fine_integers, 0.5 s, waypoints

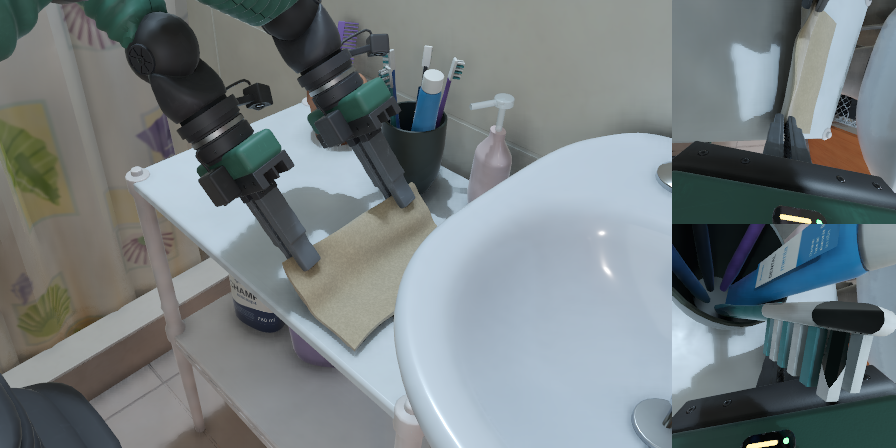R 648 -155 703, 14 -59 -80, -1 -81 59, 5. L 486 -152 702, 16 -58 -80, -1 -81 59, 5. Camera 155 -534 1158, 55 55 -63, 71 -71 0
64821,-15487,70287,25015,482,1758,465,48575,-15209,70209,25019,551,2001,468

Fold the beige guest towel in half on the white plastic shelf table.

64902,-14193,68492,24650,499,1765,0,48652,-13876,68431,24655,573,2005,0
